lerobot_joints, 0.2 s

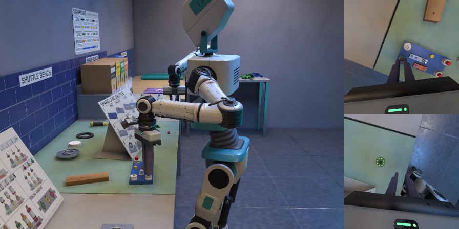R joints 117 56 -124 133 -86 72 -42, 329 -225 89, 0 0 -100, -92 -39 0, 24. L joints 110 131 -110 128 -103 94 -129, 173 512 49, 0 0 -100, 79 -62 0, 14. Torso joints 387. Base. Camera -318 1584 565, 33 -91 -24, -94 -34 -1
{"right_j1.pos": 117.4, "right_j2.pos": 56.2, "right_j3.pos": -123.9, "right_j4.pos": 132.9, "right_j5.pos": -85.9, "right_j6.pos": 72.4, "right_j7.pos": -41.5, "right_grip.pos": 18, "left_j1.pos": 109.9, "left_j2.pos": 131.0, "left_j3.pos": -110.1, "left_j4.pos": 128.1, "left_j5.pos": -102.9, "left_j6.pos": 94.3, "left_j7.pos": -129.0, "left_grip.pos": 11, "t1.pos": 387.0, "forward.pos": 0.0, "left.pos": 0.0, "turn_left.pos": 0.0}

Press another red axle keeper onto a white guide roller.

{"right_j1.pos": 117.4, "right_j2.pos": 56.2, "right_j3.pos": -123.9, "right_j4.pos": 132.9, "right_j5.pos": -85.8, "right_j6.pos": 72.4, "right_j7.pos": -41.5, "right_grip.pos": 18, "left_j1.pos": 109.5, "left_j2.pos": 130.8, "left_j3.pos": -111.8, "left_j4.pos": 127.8, "left_j5.pos": -103.9, "left_j6.pos": 92.6, "left_j7.pos": -128.9, "left_grip.pos": 0, "t1.pos": 387.0, "forward.pos": 0.0, "left.pos": 0.0, "turn_left.pos": 0.0}
